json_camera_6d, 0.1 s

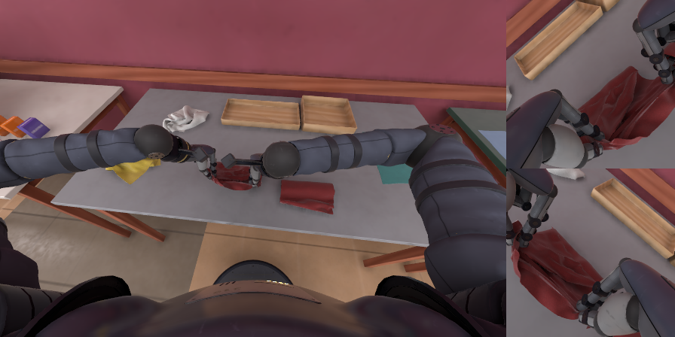R 2 40 540, -14 69 71, -10 -73 68, 0, tips 14 38 126, 24 48 125, 6 51 126, -10 42 60, -22 40 55. L -138 16 558, 9 72 69, -41 66 -63, 0, tips 14 -37 125, 24 -47 125, 6 -52 125, -10 -43 56, -22 -42 51. Base. Head 0 54. Camera 584, 0 -58 -81
{"right": {"position": [0.002, 0.040, 0.540], "rotation": [-0.985, -0.023, -0.172, -0.102, -0.728, 0.678], "gripper": 0.000, "thumb": [0.014, 0.038, 0.126], "index": [0.024, 0.048, 0.125], "middle": [0.006, 0.051, 0.126], "ring": [-0.010, 0.042, 0.060], "little": [-0.022, 0.040, 0.055]}, "left": {"position": [-0.138, 0.016, 0.558], "rotation": [0.908, 0.223, -0.354, -0.408, 0.662, -0.628], "gripper": 0.000, "thumb": [0.014, -0.037, 0.125], "index": [0.024, -0.047, 0.125], "middle": [0.006, -0.052, 0.125], "ring": [-0.010, -0.043, 0.056], "little": [-0.022, -0.042, 0.051]}, "base": [0.000, 0.000, 0.000], "head": [-0.001, 0.949]}

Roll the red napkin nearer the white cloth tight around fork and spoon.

{"right": {"position": [0.004, 0.030, 0.536], "rotation": [-0.985, -0.023, -0.173, -0.103, -0.725, 0.681], "gripper": 0.000, "thumb": [0.015, 0.048, 0.122], "index": [0.023, 0.044, 0.123], "middle": [0.006, 0.047, 0.124], "ring": [-0.010, 0.042, 0.060], "little": [-0.021, 0.040, 0.054]}, "left": {"position": [-0.136, 0.005, 0.554], "rotation": [0.907, 0.222, -0.357, -0.409, 0.659, -0.631], "gripper": 0.000, "thumb": [0.016, -0.052, 0.121], "index": [0.022, -0.043, 0.123], "middle": [0.006, -0.047, 0.123], "ring": [-0.010, -0.043, 0.056], "little": [-0.021, -0.042, 0.051]}, "base": [0.000, 0.000, 0.000], "head": [-0.001, 0.949]}
